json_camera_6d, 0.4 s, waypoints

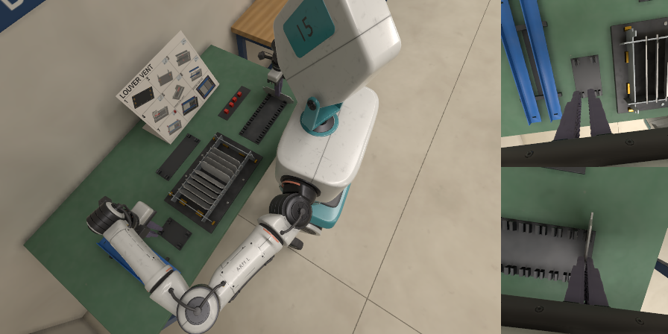R 136 -367 1105, 7 38 92, 54 -79 28, 3. L -327 221 775, 7 38 92, 54 -79 28, 13. Base. Camera 929, -7 -38 -92
{"right": {"position": [0.136, -0.367, 1.105], "rotation": [-0.835, -0.482, 0.263, 0.545, -0.791, 0.280], "gripper": 0.003}, "left": {"position": [-0.327, 0.221, 0.775], "rotation": [-0.838, -0.478, 0.263, 0.541, -0.792, 0.283], "gripper": 0.013}, "base": [0.000, 0.000, 0.000]}

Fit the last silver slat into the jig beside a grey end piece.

{"right": {"position": [0.136, -0.369, 1.097], "rotation": [-0.836, -0.481, 0.264, 0.544, -0.791, 0.281], "gripper": 0.000}, "left": {"position": [-0.327, 0.221, 0.775], "rotation": [-0.838, -0.478, 0.263, 0.541, -0.792, 0.283], "gripper": 0.013}, "base": [0.000, 0.000, 0.000]}
